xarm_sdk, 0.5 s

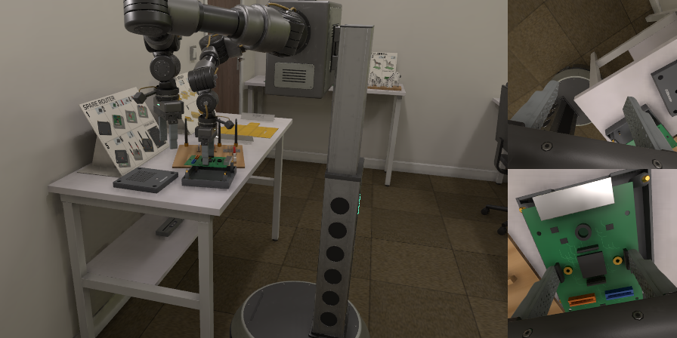R 376 28 86, 0 0 -100, -16 99 0, 83. L 370 350 238, 1 0 -100, 70 -71 0, 80. Base. Camera -197 1456 596, 25 -91 -34, -96 -28 2
right.set_servo_cartesian([376.1, 28.3, 85.6, 179.8, 0.0, -171.0])
right.set_gripper_position(642)
left.set_servo_cartesian([370.5, 349.5, 237.8, 179.9, -0.4, 44.8])
left.set_gripper_position(617)
base.move(0.0, 0.0, 0.0)

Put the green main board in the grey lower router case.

right.set_servo_cartesian([367.7, 32.1, 53.3, 179.8, 0.0, -171.1])
right.set_gripper_position(565)
left.set_servo_cartesian([370.5, 349.3, 237.8, 179.9, -0.4, 44.7])
